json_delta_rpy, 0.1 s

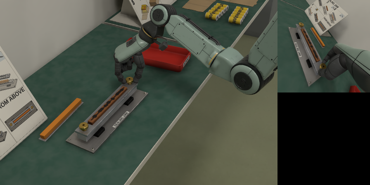R 618 146 924, 0 0 -100, 63 78 0, 10, tips 21 36 149, 21 76 150, 8 54 76, -13 51 68. Camera -263 871 1737, 60 -52 -61, -68 -74 -4

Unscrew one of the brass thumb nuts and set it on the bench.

{"arm": {"position": {"x": 0.0, "y": -0.2, "z": 0.8}, "rotation": {"roll": -0.1, "pitch": -0.2, "yaw": 3.6}, "grip": 0.00}}
